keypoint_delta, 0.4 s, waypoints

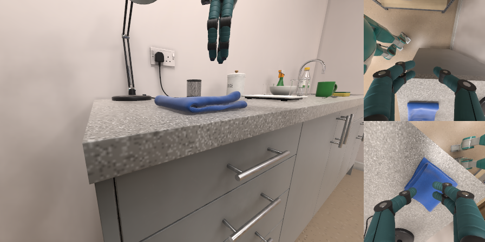R 84 -79 327, -1 100 5, -35 4 -94, 32, tips 0 -25 145, 12 24 146, -12 24 147. L -246 -84 159, 0 100 0, -52 0 86, 36, tips 0 27 145, 12 -26 146, -12 -26 147. Camera 952, 0 22 98, 100 0 0

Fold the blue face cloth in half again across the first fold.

R514521483474499503516501506t500500500i500499500m500498500 L500500500498500504503500496t500500500i500500500m500500500
